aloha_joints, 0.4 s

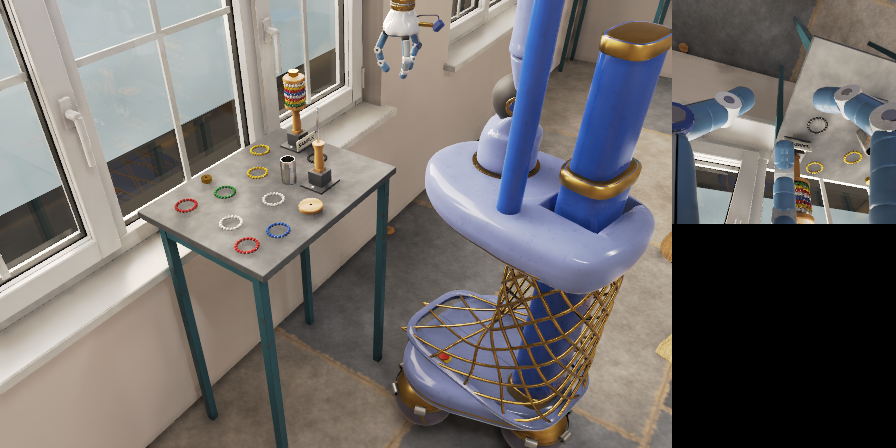R joints -34 -6 -21 118 -2 67 -77, 372 61 1054, 0 0 -100, 0 100 0, 51, tips 0 -34 146, 29 17 146, -29 17 146. Torso joints 499. Base. Camera -604 1074 1609, 62 -50 -60, -64 -77 -2
[-0.588, -0.098, -0.370, 2.061, -0.039, 1.172, -1.337, 0.36, 0.000, -0.034, 0.146, 0.029, 0.017, 0.146, -0.029, 0.017, 0.146, 0.499, 0.000, 0.000, 0.000]

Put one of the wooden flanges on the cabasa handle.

[-0.588, -0.101, -0.370, 2.063, -0.039, 1.172, -1.337, 0.36, 0.000, -0.034, 0.146, 0.029, 0.017, 0.146, -0.029, 0.017, 0.146, 0.499, -0.005, -0.099, 0.000]
